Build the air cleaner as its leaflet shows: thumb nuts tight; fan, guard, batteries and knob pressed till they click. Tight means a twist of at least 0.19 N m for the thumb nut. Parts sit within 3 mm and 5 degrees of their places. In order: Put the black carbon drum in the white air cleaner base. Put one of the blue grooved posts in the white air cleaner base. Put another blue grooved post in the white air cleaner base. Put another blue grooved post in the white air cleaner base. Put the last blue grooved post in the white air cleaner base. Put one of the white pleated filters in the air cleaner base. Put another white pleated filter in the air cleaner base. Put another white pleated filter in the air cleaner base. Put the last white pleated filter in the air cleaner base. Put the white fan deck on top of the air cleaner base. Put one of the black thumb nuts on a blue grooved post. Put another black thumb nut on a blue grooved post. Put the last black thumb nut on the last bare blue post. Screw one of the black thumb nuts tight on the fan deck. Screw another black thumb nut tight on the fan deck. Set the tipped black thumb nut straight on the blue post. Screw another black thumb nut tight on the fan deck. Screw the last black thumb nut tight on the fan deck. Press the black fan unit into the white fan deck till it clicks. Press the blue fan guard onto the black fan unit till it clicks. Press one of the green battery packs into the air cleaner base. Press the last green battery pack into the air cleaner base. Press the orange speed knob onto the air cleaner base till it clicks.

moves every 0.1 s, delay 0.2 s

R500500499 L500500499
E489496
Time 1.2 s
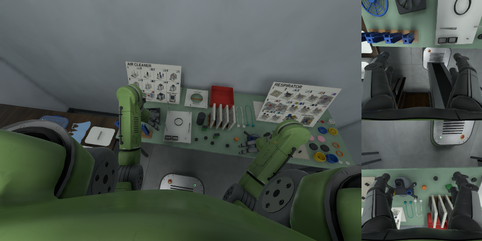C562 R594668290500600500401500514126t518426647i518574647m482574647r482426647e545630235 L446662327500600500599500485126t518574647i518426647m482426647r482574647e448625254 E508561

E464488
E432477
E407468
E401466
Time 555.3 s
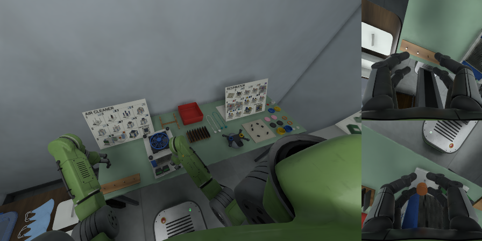C552 R492706318502600500433501426018t518483647i518517647m482518647r482481647e537643257 L389673301500600500578500563050t518533647i518467647m482467647r482533646e433628241 E483552

R500502499m500489496
hold
Rm500488496
Rr500512496
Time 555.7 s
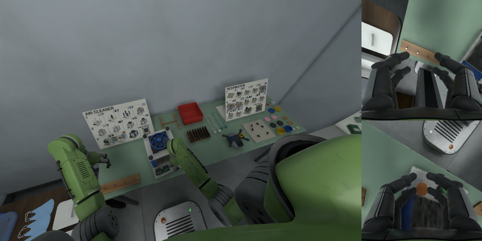C552 R491708318501600499434501425018t518483647i518517647m482518647r482481647e537644257 L388673301500600500578500563050t518533647i518467647m482467647r482533646e433628241 E483552

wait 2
R501503500
R501506500499500499500r500513496
R500507500498500498500m500487496
R500506500
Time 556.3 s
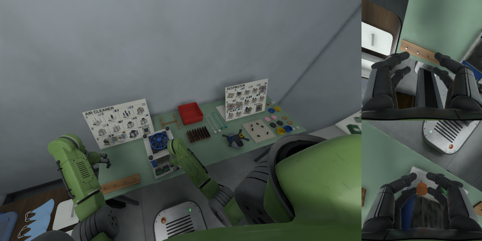C552 R491709318501600499434500425018t518483647i518517647m482518647r482482647e537644257 L388673301500600500578500563050t518533647i518467647m482467647r482533646e433628241 E483552

hold
R501501499500500500500
Rr500514496
Rr500514495
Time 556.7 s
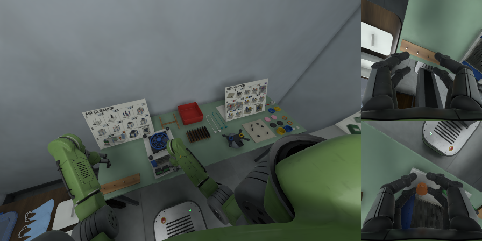C552 R491711318503600497434500425018t518483647i518517647m482518647r482482647e536644258 L388673301500600500578500563050t518533647i518467647m482467647r482533646e433628241 E483552

Rm500486495
hold
Rr500514495
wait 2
R501501500
R501503500m500485495r500515495
R501504499m500485494
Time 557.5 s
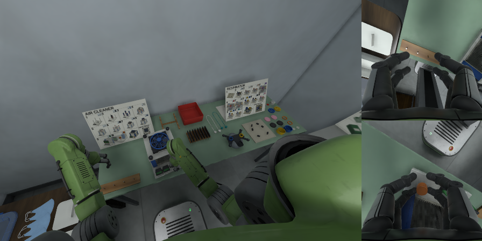C552 R491711318503600498434500425018t518483647i518517647m482518647r482482647e536644258 L388673301500600500578500563050t518533647i518467647m482467647r482533646e433628241 E483552

R501503499
R501502499r500515494
Rm500485494
R501501499
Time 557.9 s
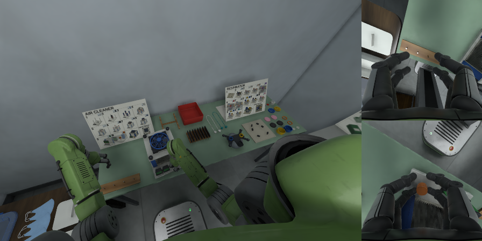C552 R491712318503600498434500425018t518483647i518517647m482518647r482482647e536644258 L388673301500600500578500563050t518533647i518467647m482467647r482533646e433628241 E483552

Rm500484494
hold
Rr500516494
R500501499
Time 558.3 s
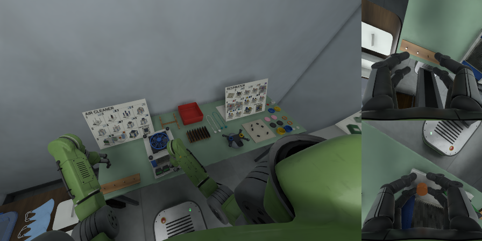C552 R491712318503600498434500425018t518483647i518517647m482518646r482482647e536644259 L388673301500600500578500563050t518533647i518467647m482467647r482533646e433628241 E483552

R500503499
R501505499
R501506499
R501505500m500484494
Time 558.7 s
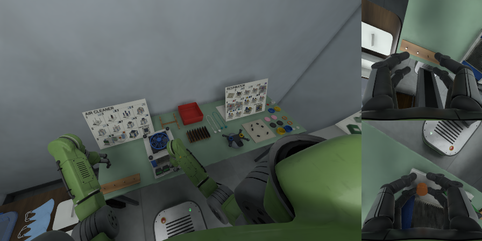C552 R491714318503600497434500425018t518483647i518517647m482518646r482482646e536645259 L388673301500600500578500563050t518533647i518467647m482467647r482533646e433628241 E483552

R501505499m500483494
R501505499
hold
Rr500516495
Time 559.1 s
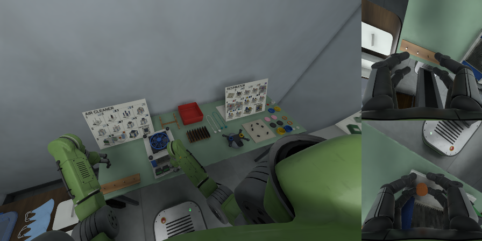C552 R491716318503600497434500425018t518483647i518517647m482518646r482482646e536645259 L388673301500600500578500563050t518533647i518467647m482467647r482533646e433628241 E483552

hold
hold
Rm500484495
R501500500
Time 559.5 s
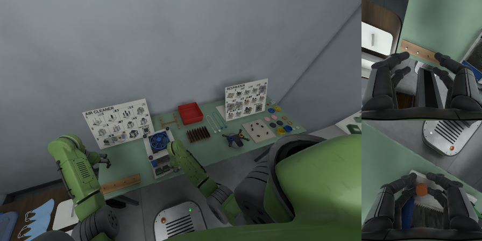C552 R491716318503600498434500425018t518483647i518517647m482517646r482482647e536645259 L388673301500600500578500563050t518533647i518467647m482467647r482533646e433628241 E483552

R501498500
R500497500r500517494
hold
hold
Rr500517493
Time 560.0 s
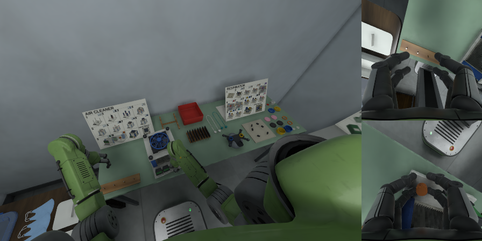C552 R491715318503600497434500425018t518483647i518517647m482517647r482482647e536645259 L388673301500600500578500563050t518533647i518467647m482467647r482533646e433628241 E483552

hold
Rr500518493
hold
Rr500518492
hold
Rt500495500i500505500m500489495r500513493
Rt500490500i500510500m500496496r500507494
Rt500490500i500510500m500498496r500504494
Rm500500497r500503495
